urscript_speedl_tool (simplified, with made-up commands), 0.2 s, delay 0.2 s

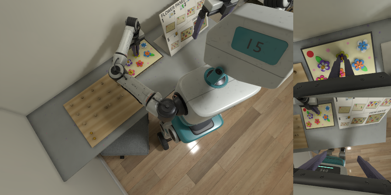R 277 557 546, 0 100 0, 90 0 43, 128. L -92 891 678, 0 100 0, 81 0 58, 15. Base. Camera 930, -2 94 35, 100 2 0

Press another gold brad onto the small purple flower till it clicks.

right: speedl(in_tool([0.000, 0.000, 0.000, 0.00, 0.00, 0.00]), a=5)
right: rq_move(0)
left: speedl(in_tool([0.000, 0.000, 0.000, 0.00, 0.00, 0.00]), a=5)
left: rq_move(204)
set_base([0.000, 0.000, 0.00])
